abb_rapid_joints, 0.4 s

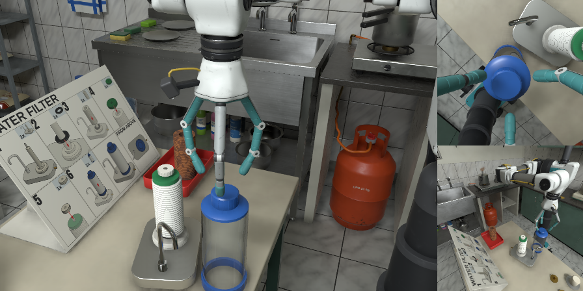R joints 89 5 -85 94 -91 95 -15, 385 149 245, 0 0 -100, 24 -97 0, 68, tips 0 -41 199, 35 20 199, -35 20 199. Torso joints 483. Camera 229 685 618, 25 -83 -49, -96 -29 0
MoveAbsJ [88.7,5.0,-84.8,93.7,-91.2,95.5,-15.2], vmax, fine, tool0;
g_MoveTo 67.9;
Set_thumb [0.0,-40.7,199.3];
Set_index [34.6,20.2,199.3];
Set_middle [-34.9,20.2,199.3];
Set_torso [482.6];

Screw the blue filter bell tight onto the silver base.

MoveAbsJ [88.1,4.7,-85.4,94.7,-91.7,94.9,-24.7], vmax, fine, tool0;
g_MoveTo 68.0;
Set_thumb [0.0,-40.9,199.3];
Set_index [34.8,20.5,199.4];
Set_middle [-34.7,20.2,199.4];
